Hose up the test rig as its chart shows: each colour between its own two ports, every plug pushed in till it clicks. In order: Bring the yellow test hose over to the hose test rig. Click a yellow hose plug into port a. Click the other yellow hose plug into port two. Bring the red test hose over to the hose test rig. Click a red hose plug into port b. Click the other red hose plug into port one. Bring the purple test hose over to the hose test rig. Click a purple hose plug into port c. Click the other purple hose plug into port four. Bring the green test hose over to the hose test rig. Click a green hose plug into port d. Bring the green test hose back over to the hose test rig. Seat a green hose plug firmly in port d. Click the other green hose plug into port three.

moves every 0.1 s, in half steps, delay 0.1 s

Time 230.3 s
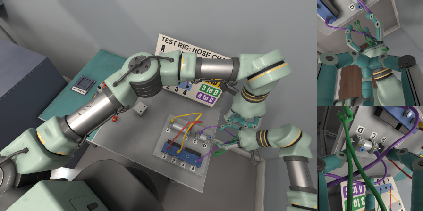C562 R586651291453586520421449533065t500459646i535520647m465520646e594600211 L582608296531594487538500592000t500504632i510497631m499493633e494568308

hold
hold
hold
hold
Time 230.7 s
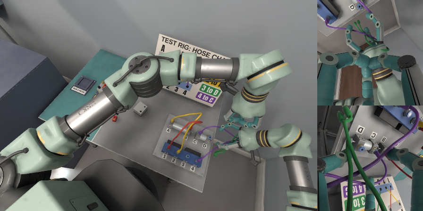C562 R586651291453586520421449533065t500459646i535520647m465520646e594600211 L582608296531594487538500592000t500504632i510497631m499493633e494568308

hold
L490490501
L483478504
L471458508
L459444509
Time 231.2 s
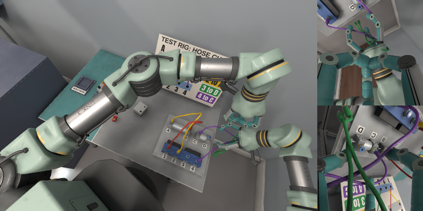C562 R586651291453586520421448533065t500459646i535520647m465520646e594600211 L581607297531594487538500592000t500504632i510497631m499493633e494567308

R496494500 L439432514502502501500
R494492498 L421432517505506503500t500493494m508511490
R494486498 L398440519507512507500t500501498i497499497m501506494
R492480497 L378454520510518511500t500514501i508492501m487498498e424466546
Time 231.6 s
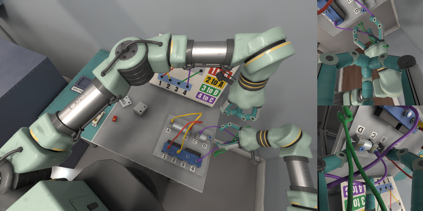C562 R586650291453586520421449533065t500459646i535520647m465520646e594600211 L572596299530595488540499592000t500504632i510497631m499493633e486560313

R492474497 L360464520512522515500t500520500i516488502m478492500e411470551
R489470498 L350470521514524516500t500521502i516488503m481492500
R489464498 L348474525514526516500t500516502i511493502m484493502
R487460499 L350480528511526516500
